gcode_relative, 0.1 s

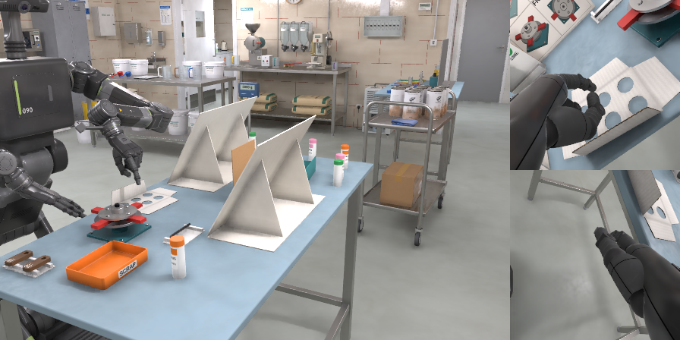R 292 -168 829, -3 -4 -100, 58 81 -5, 27, tips 55 104 74, 27 143 96, 4 148 108, -18 145 98, -40 124 84. L 418 42 932, -1 0 -100, -100 2 1, 0, tips 33 -75 98, 28 -110 122, 5 -40 66, -10 -37 59, -22 -37 55. Base. Camera 1470 -910 1380, -49 82 -30, 86 52 -1

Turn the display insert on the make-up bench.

T1 G91 G1 X0.0 Y0.0 Z0.0 A0.0 B0.0 C0.0 S27.6
T2 G91 G1 X0.0 Y0.0 Z0.0 A0.0 B0.0 C0.0 S49.6
T2 M100 (thumb) -4.1 23.4 3.3
T2 M100 (index) -2.0 1.2 0.4
T2 M100 (middle) -0.5 -29.1 19.8
T2 M100 (ring) -1.5 -22.9 26.6
T2 M100 (little) -1.4 -10.8 23.8
